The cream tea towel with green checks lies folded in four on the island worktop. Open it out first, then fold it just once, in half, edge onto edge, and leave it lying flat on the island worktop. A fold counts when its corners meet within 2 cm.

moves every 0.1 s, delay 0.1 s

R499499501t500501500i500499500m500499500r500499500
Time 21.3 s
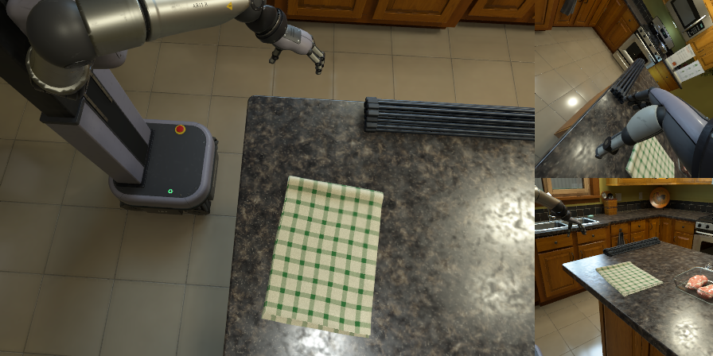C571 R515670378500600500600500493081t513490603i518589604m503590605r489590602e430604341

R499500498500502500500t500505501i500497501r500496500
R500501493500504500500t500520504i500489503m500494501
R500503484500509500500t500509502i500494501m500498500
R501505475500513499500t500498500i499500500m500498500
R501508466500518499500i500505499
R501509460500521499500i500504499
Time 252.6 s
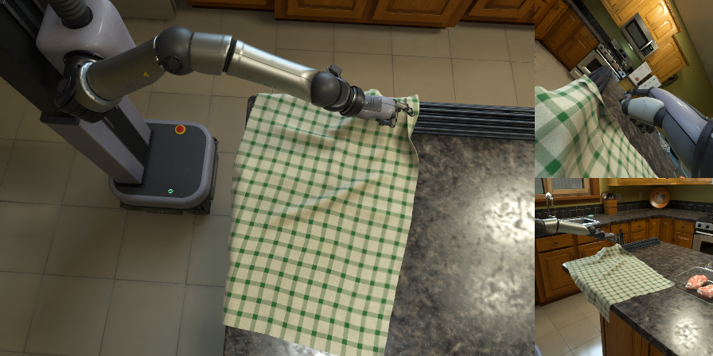C571 R569693353544590494589456487000t528567580i524593602m505533555r492531553e457650369

R501510491500501502500
R502519484500501503500
R503526477501502504500
R504529477501502504500
R504529479501502504500
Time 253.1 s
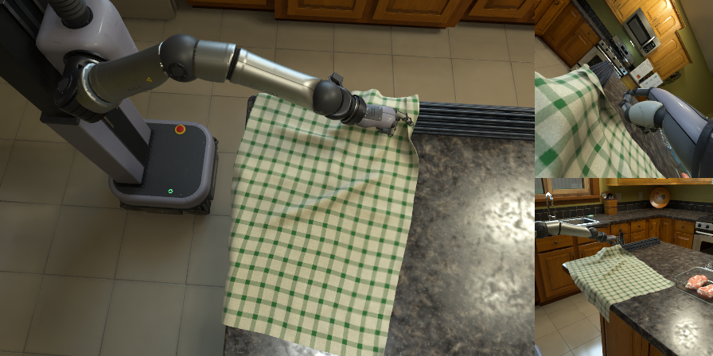C571 R570698348541591493590459486000t527566580i524592602m505533554r492532550e459654366

R505526487500501503500
R506522495
R506520501
R506518505
R505514507
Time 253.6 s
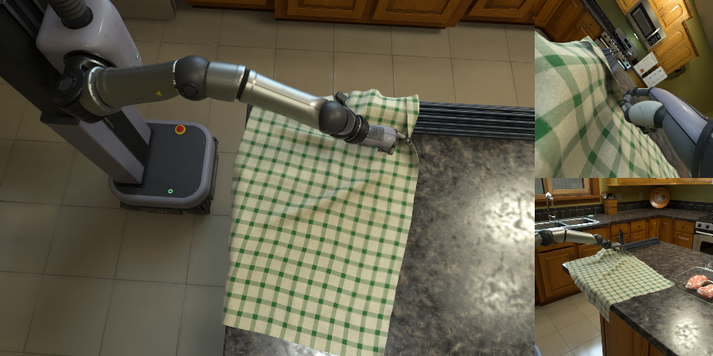C571 R572709343537593493591463484000t527566580i524592602m505533554r492532550e462664362

R505508509
R504502512
R503497513
R502495514
R501492514
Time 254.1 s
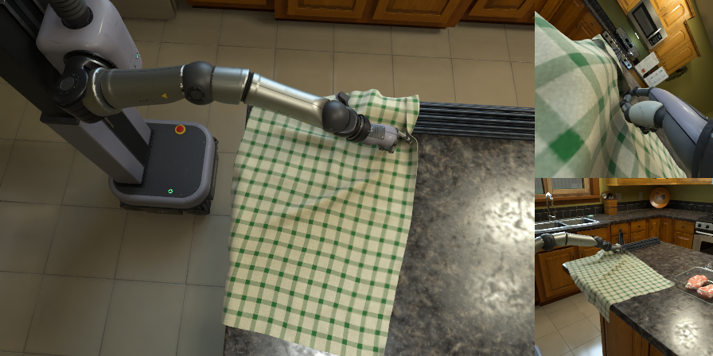C571 R574713346537593493591463484000t527566580i524592602m505533554r492532550e464670364

R500491514
R500490513
R500490513
R500490513
R500490513
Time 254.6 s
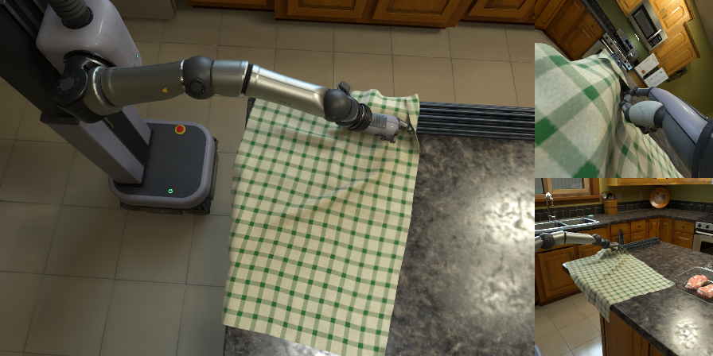C571 R575710352537593493591462484000t527566580i524592602m505533554r492532550e464669367

R500490514500500499500
R501491515500500498500
R501493516499500497500
R502495517499500496500
R502496518499500496500
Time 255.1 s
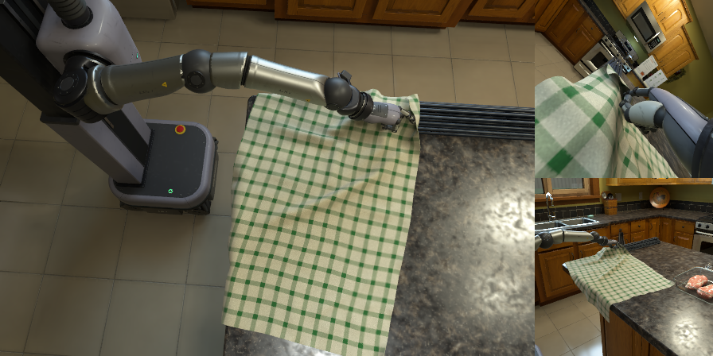C571 R576707357538592493591461484000t527566580i524592602m505533554r492532550e463668371

R502498518500500496500
R503499518499500496500
R504500517499500495500
R506500517499500495500
R508499515499499494500
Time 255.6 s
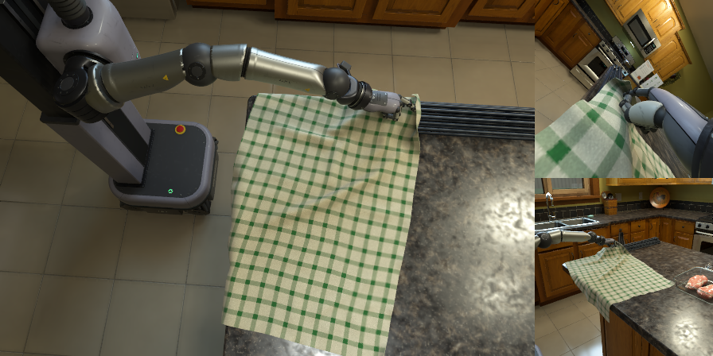C571 R577706364544590492588455485000t527566580i524592602m505533554r492532550e463670375

R509499513499497493500
R509499510499496493500
R509500507499496494500
R507499505499497495500
hold
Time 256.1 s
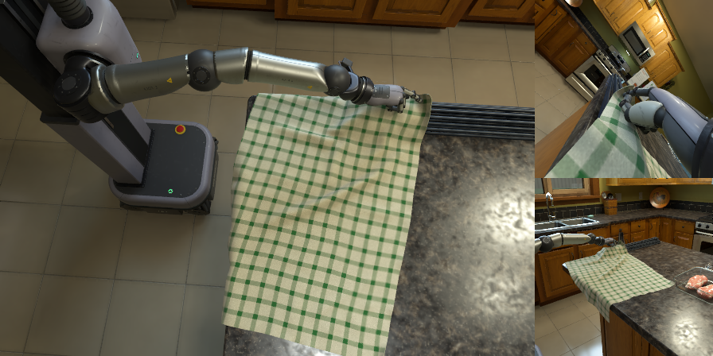C571 R581706369552585493584448488000t527566580i524592602m505533554r492532550e464676375

R501499502
hold
hold
hold
R498495500
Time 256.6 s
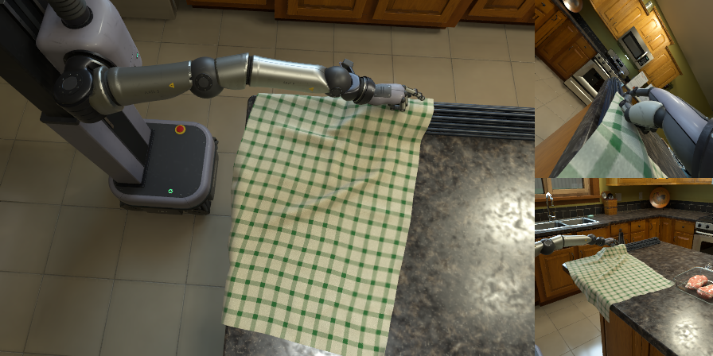C571 R583706370554584493583445490000t527566580i524592602m505533554r492532550e465679373

R497490500
R495481501
R492473500500500500500
R486470494501501502500
R480470486501503504500
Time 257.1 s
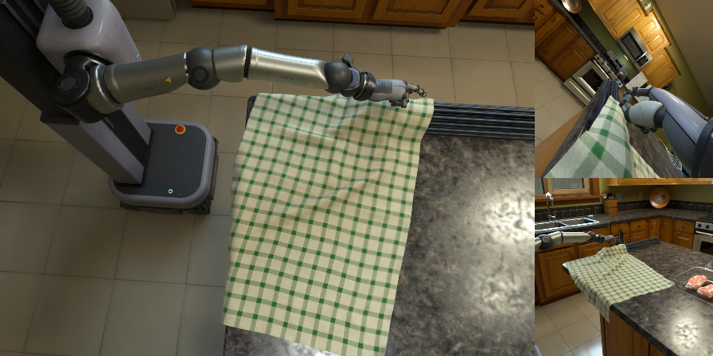C571 R581700369554584493583445489000t527566580i524592602m505533554r492532550e464673375

R472474475503506507500
R465477465504509509500
R460480457504511511500
R458482454504512512500e479461500
R457482452505512512500e481467498
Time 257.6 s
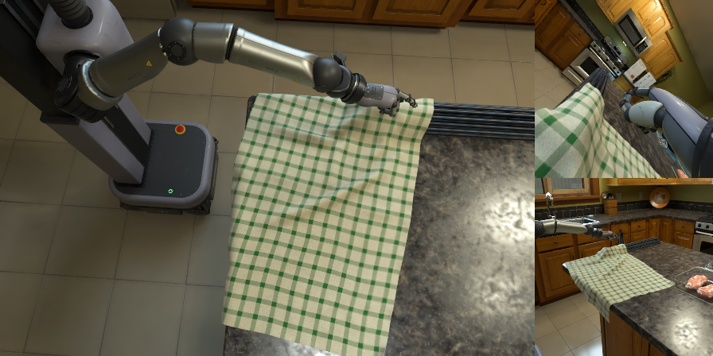C571 R569690356544589492587455478000t527566580i524592602m505533554r492532550e457653376

R457483451505512512500
R458485450505512511500
R460489449504511511500
R462496447504511510500
R464502445504511509500
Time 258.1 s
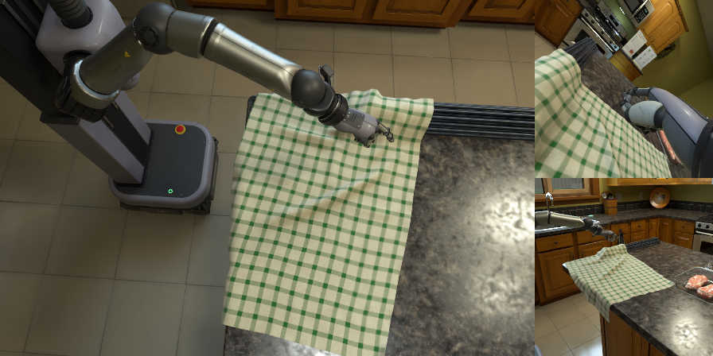C571 R551685336528596492588472461000t527566580i524592602m505533554r492532550e450641374

R465507445505511508500
R466508444505511507500
R466509444504511507500
R466510443504511506500
R466510443504511506500
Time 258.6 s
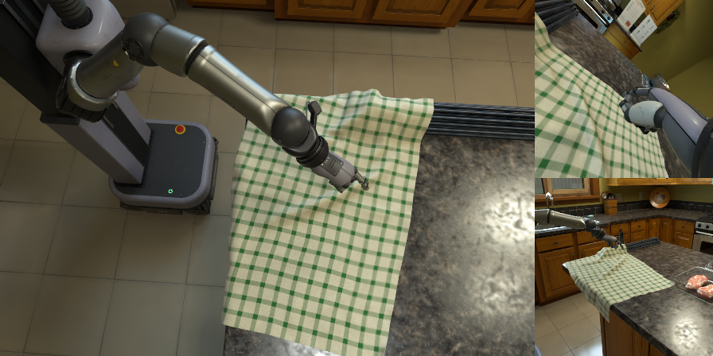C571 R537688312516599496583484446000t527566580i524592602m505533554r492532550e447637365

R466510444504511507500
R467509446504511507500
R469509449504510506500
R475507459503508505500e502508479
R481505470502506504500
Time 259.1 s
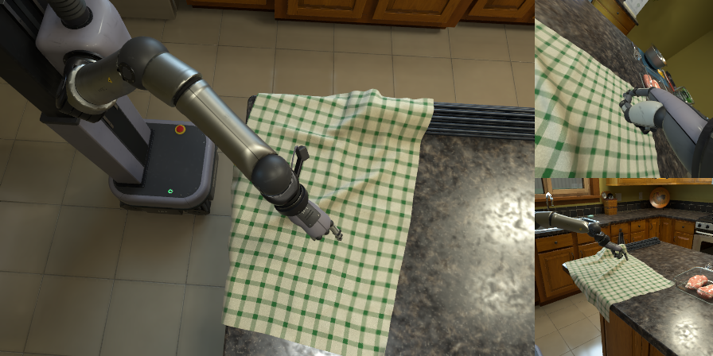C571 R523693289507600500575495434000t527566580i524592602m505533554r492532550e446638353

R489502483
hold
hold
hold
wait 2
Rt500494506i499500500m500500503r500499500
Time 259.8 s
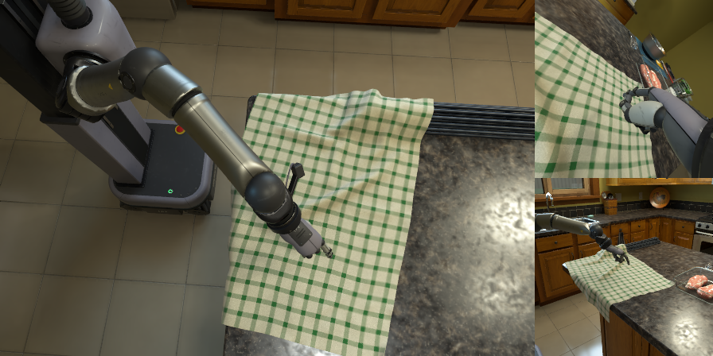C571 R520694283504600501572498431000t527566580i524592602m505533554r492532550e447639349

Rt497474521i497499501m500501520r500496511
Rt492449527i495498502m499522545r499506537
Rt489435519i495497502m499550547r498538552
Rt488444505i496497501r498560541
Rt491465497m500535510r499555518
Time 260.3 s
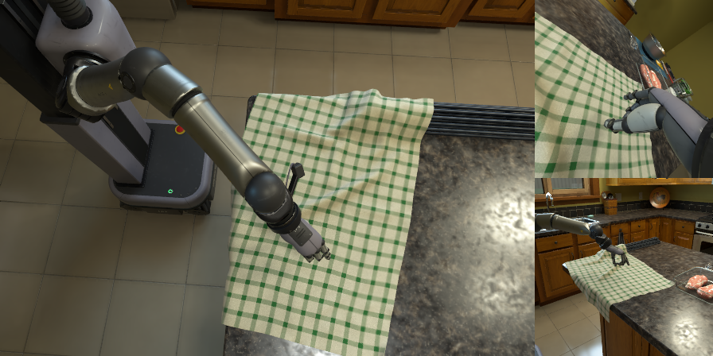C571 R520694283504600501572498431049t520514607i519591604m504561602r491545595e447639349

Rm500519500r499531501
Rr500511498
hold
Rt500501500i500498501m500499500r500499500
R500499500499500499500t500509501i500485501m500489500r500490500
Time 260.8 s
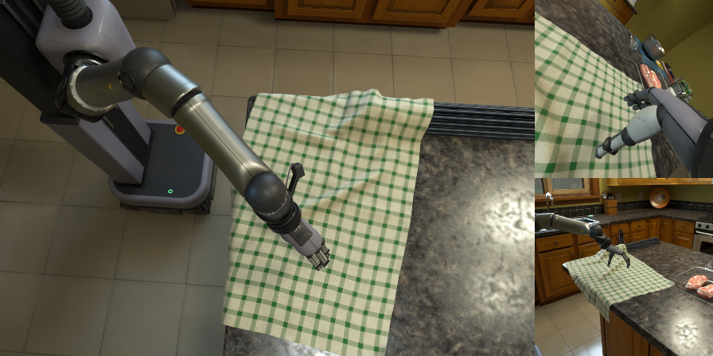C571 R520694283504600501572498431081t513490603i518589604m504589605r490590602e447639349

R500499498498500498500t500514501i500484501m500488500r500488500
R502499495497499496500t500515501m500488500r500489500
R503500492496499495500t500512500i500489500m500488500r500489500
R504501489494498494500t500512500i500487500m500488500r500488500
R505501487493498493500t500512500i500487500m500488500r500488500
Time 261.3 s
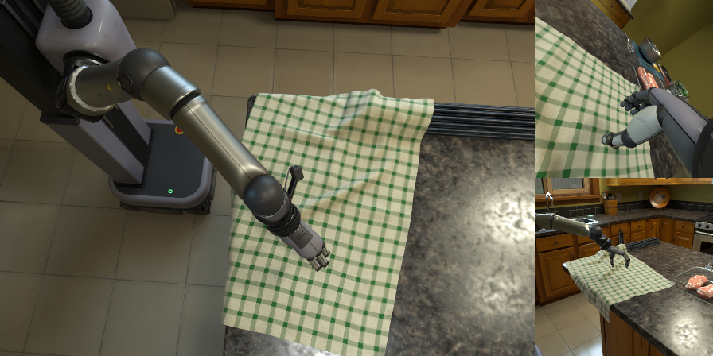C571 R521694281508600498572492431052t513507605i518570605m504573605r490574602e446639348

R506501486493498492500t500512500i500488500m500488500r500488500
R506501486493498491500t500510500i500495500m500489500r500488500
R506501486493498491500t500505500i500496500m500495500r500495500
R505501485492498491500t500503500m500496500r500495500
R505501485492498491500m500499500
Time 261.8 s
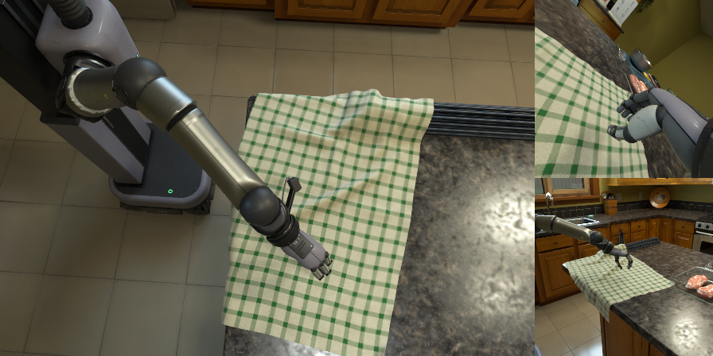C571 R524695274520597488573477435024t513520605i518557605m504558605r490558602e445639343

R506502486492498492500t501512497i500493498m500495499
R506502486493498492500t500502500i500499500m500499500
R506502486493498492500i500501500
R506502485493498491500i500503501
R506501485492498491500
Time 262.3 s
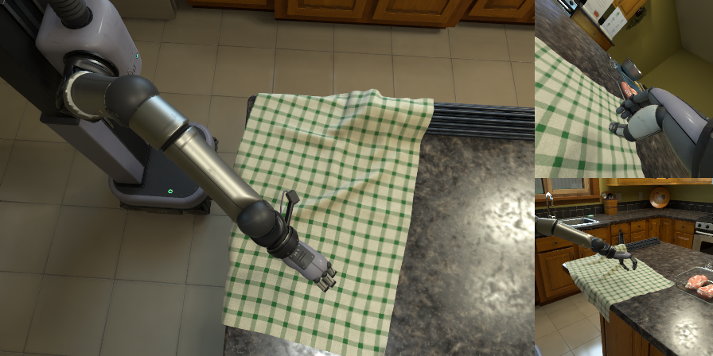C571 R527696267531593479571462440018t513524604i518555605m504555605r490556602e442641336

R505501486493498491500
R505500487493498492500
R504500489494498493500
R503499492495499495500
R501499495
